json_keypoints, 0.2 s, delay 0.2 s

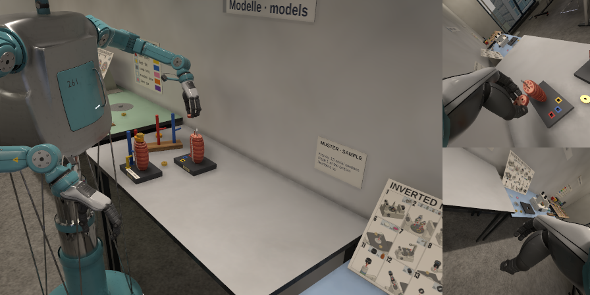R 367 -370 176, 1 0 -100, 100 0 1, 65, tips 15 7 125, 21 87 126, 4 87 125. L 349 409 223, 1 0 -100, -74 68 -1, 24, tips 15 -25 124, 21 -63 125, 4 -63 125. Base. Camera 851 -1048 750, -22 89 -41, 97 25 0
{"right": {"points": [365.6, -370.1, 296.0, 324.4, -370.0, 175.5, 409.9, -369.8, 176.6], "thumb": [15.1, 6.7, 124.8], "index": [21.0, 87.2, 125.6], "middle": [4.2, 87.2, 125.3]}, "left": {"points": [347.4, 409.9, 342.7, 333.0, 424.1, 222.4, 365.2, 394.6, 223.0], "thumb": [15.2, -24.6, 124.4], "index": [21.1, -63.2, 125.4], "middle": [3.8, -63.3, 124.7]}, "base": [0.0, 0.0, 0.000]}

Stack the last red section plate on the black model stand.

{"right": {"points": [365.6, -370.2, 296.0, 324.4, -370.0, 175.5, 409.8, -369.8, 176.6], "thumb": [15.2, 7.3, 124.8], "index": [21.0, 86.5, 125.7], "middle": [4.1, 87.0, 125.3]}, "left": {"points": [353.2, 394.5, 344.2, 348.5, 406.4, 224.0, 362.8, 381.2, 224.4], "thumb": [16.3, -38.8, 121.3], "index": [20.6, -55.2, 122.6], "middle": [4.1, -57.9, 122.5]}}
